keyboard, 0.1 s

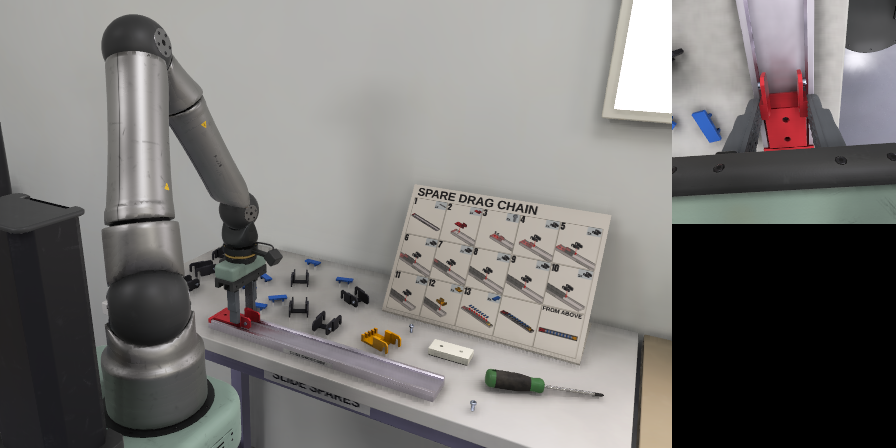R -181 560 1055, 0 100 0, -48 0 -88, 42. Base. Camera 603, 1 32 95, 100 -2 0

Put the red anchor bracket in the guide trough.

> x10
